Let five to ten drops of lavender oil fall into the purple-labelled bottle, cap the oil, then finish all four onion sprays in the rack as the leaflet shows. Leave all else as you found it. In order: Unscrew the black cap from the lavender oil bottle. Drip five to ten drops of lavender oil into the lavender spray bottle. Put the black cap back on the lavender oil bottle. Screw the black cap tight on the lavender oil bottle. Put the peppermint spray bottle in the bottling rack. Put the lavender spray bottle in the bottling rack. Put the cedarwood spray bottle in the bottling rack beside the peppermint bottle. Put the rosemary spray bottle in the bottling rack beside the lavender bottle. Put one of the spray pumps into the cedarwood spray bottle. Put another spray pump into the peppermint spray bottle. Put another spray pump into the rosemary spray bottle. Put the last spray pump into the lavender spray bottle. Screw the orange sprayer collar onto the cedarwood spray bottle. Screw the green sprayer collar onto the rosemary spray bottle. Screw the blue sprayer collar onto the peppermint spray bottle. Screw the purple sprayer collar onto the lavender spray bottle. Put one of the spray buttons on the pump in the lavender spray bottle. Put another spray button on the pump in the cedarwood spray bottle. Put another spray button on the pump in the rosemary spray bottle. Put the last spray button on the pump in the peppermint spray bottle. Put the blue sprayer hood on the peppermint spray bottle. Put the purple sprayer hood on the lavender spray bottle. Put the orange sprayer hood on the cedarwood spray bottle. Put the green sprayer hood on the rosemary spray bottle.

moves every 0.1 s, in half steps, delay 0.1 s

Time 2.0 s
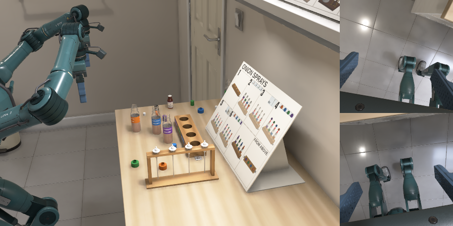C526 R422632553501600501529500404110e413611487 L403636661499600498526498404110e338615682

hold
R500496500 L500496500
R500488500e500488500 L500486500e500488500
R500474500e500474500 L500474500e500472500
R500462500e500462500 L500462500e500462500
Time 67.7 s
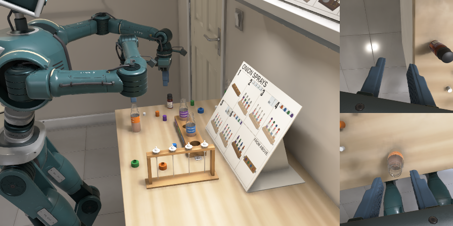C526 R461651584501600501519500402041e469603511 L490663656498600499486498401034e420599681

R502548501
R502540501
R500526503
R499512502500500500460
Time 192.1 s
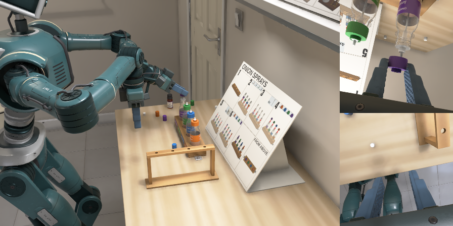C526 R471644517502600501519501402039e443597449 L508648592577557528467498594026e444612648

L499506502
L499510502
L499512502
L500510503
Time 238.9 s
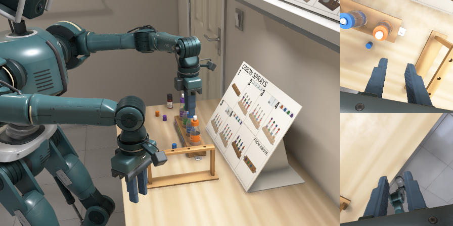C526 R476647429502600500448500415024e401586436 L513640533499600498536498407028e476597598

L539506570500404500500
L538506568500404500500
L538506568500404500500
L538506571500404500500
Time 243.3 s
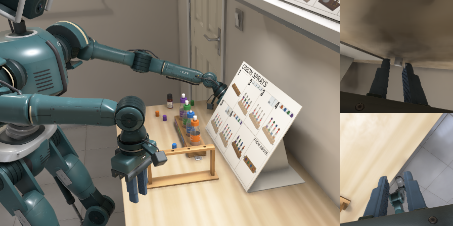C526 R476647429501600500448500415024e401586436 L572682602569558456554499584016e465632640

hold
hold
hold
hold
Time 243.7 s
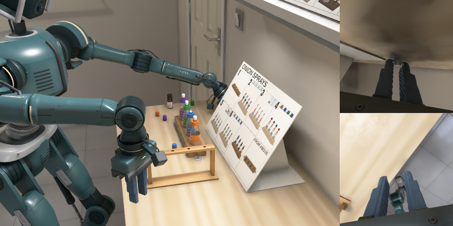C526 R476647429501600500448500415024e401586436 L573682602569558456554499584011e465632640

hold
hold
hold
hold
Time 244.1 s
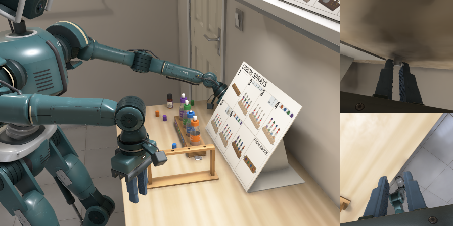C526 R476647429501600500448500415024e401586436 L573682602569558456554499584011e465632640

hold
hold
hold
hold
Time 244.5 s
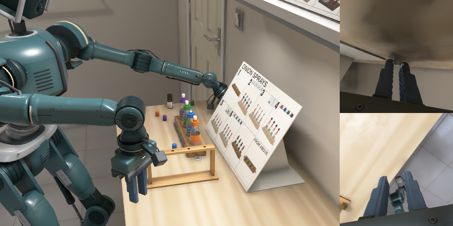C526 R476647429501600500448500415024e401586436 L573682602569558456554499584011e465632640

hold
hold
hold
hold
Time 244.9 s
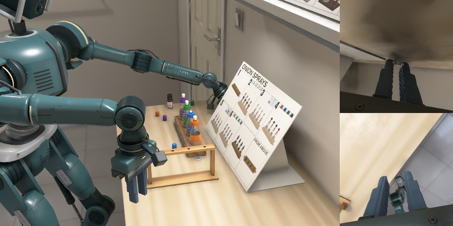C526 R476647429501600500448500415024e401586436 L573682602569558456554499584011e465632640

hold
hold
hold
hold
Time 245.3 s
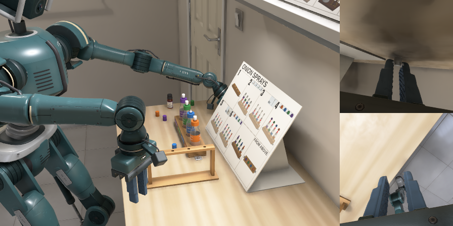C526 R476647429501600500448500415024e401586436 L573682602569558456554499584011e465632640

hold
hold
hold
hold
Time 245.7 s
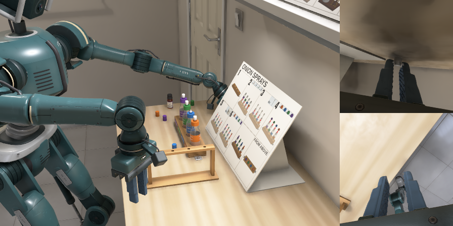C526 R476647429501600500448500415024e401586436 L573682602569558456554499584011e465632640

hold
L500482500500502500500
L500460500502504501500
L491432498503514502500
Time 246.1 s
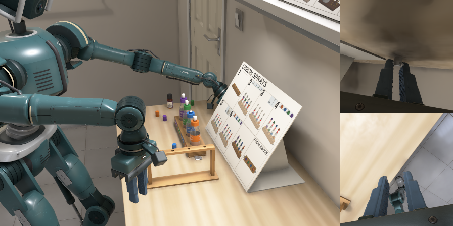C526 R476647429501600500448500415024e401586436 L573681602569558456555499584011e465631640

L476416491505524504500
L452414487506534505500
L427424480506542505500
L406440476503546505500
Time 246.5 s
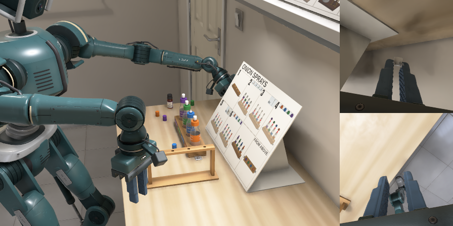C526 R476647429501600500448500415024e401586436 L568665600560561448567497574011e464624647

L394454472503546505500
L391464467502546504500
L394466459500548503500
L403466448498548503500
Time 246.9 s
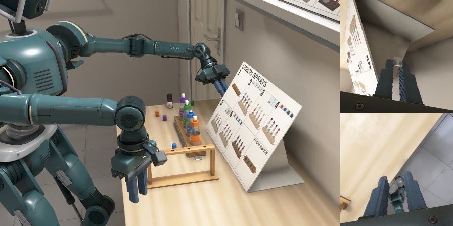C526 R476647429501600500448500415024e401586436 L548654595539564434587497549011e458620659

L410466436498548503500
L417464424496546502500
L427462416494544501500e519498477
L433466411493542499500e526498467
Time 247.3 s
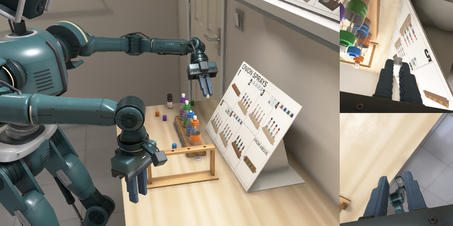C526 R476647429501600500448500415024e401586436 L530647582515564424598499518011e458619660

L440472411492538501500
L447486419492532501500
L456502434493526499500
L471520459496516499500
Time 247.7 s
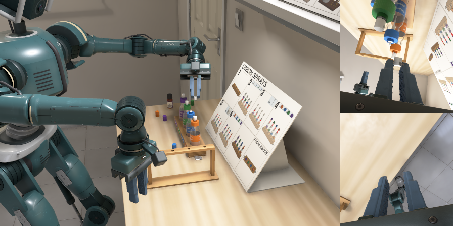C526 R476647429501600499448500415024e401586436 L518642564494560420600499491011e463620652

L487530482497508500500
L497522495
hold
hold
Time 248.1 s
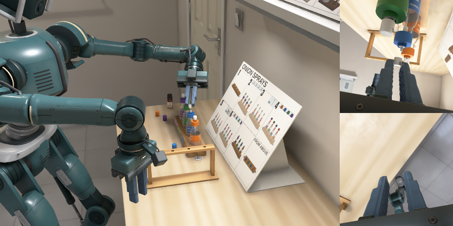C526 R476647429501600499448500415024e401586436 L514646558487558419599499483011e464623649

hold
hold
hold
hold
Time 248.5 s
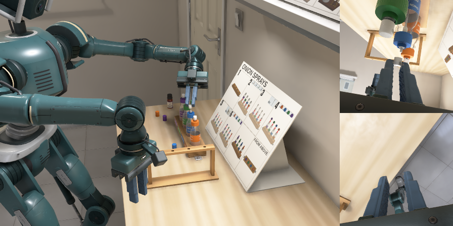C526 R476647429501600500448500415024e401586436 L514646558487558419599499483011e464623649

L502502501
L503506502
L503510502
L500510500
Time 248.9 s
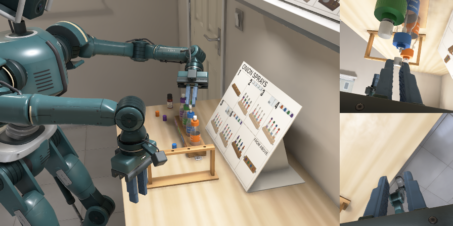C526 R476647429501600500448500415024e401586436 L514647558487558419599499483011e464623649

L500510500
L500510500
L500512500
L500512500
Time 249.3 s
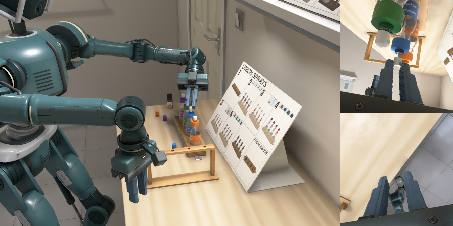C526 R476647429501600500448500415024e401586436 L514649558487558419599498483011e464624649

L500512500
L500514500
L500516500
L500500500
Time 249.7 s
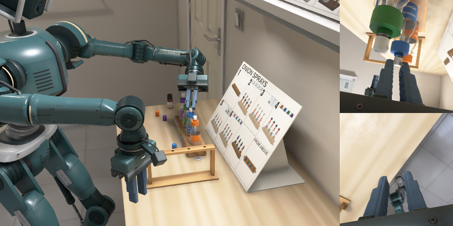C526 R476647429502600500448500415024e401586436 L514650558487557419599498483011e463624649

hold
L500502500
hold
hold
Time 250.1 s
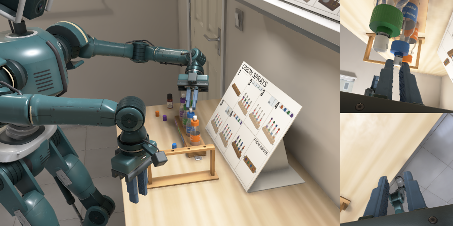C526 R476647429501600500448500415024e401586436 L514650558487558419599499483011e464624649

hold
hold
hold
hold
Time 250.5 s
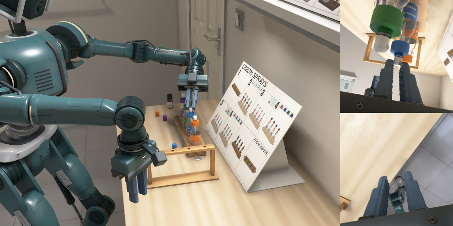C526 R476647429502600500448500415024e401586436 L514650558487558419599498483011e463624649

hold
L500502500500500500515
L500502500500500500513
hold
